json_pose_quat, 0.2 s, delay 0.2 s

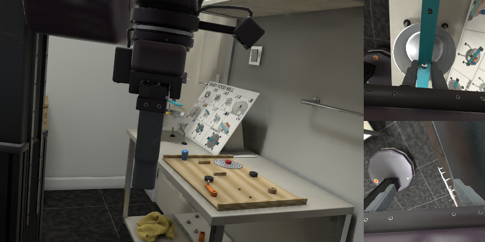R 212 -402 250, 0 0 -100, 0 -100 0, 110. L 244 682 182, 0 -1 -100, 92 39 0, 23. Base. Camera 222 -759 360, 6 98 -18, 99 -3 13
{"right": {"position": [0.212, -0.402, 0.250], "rotation": [0.000, -1.000, 0.000, 0.001], "gripper": 0.110}, "left": {"position": [0.244, 0.682, 0.182], "rotation": [0.004, 0.551, 0.835, -0.002], "gripper": 0.023}, "base": [0.000, 0.000, 0.000]}

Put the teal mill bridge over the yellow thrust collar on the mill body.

{"right": {"rotation": [0.001, -1.000, 0.000, 0.001]}, "left": {"position": [0.245, 0.680, 0.172], "rotation": [-0.002, 0.551, 0.835, 0.000], "gripper": 0.016}}
